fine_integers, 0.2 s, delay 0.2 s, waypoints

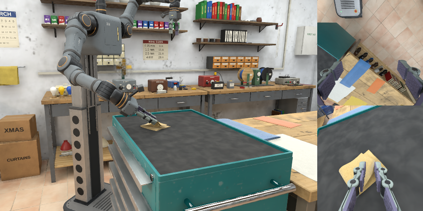R 579 -374 1006, 55 60 -58, 55 -78 -29, 18. L 403 337 1416, 0 0 -100, 0 100 0, 106. Camera 1014 -1264 1268, -40 89 -20, 91 41 0
57938,-37380,100570,-23399,-5618,-10351,1808,40258,33714,141573,-1,-31392,-6,10599

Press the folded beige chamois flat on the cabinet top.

56697,-38721,102313,-23378,-5630,-10363,1734,40209,33715,141587,3,-31405,-6,10600
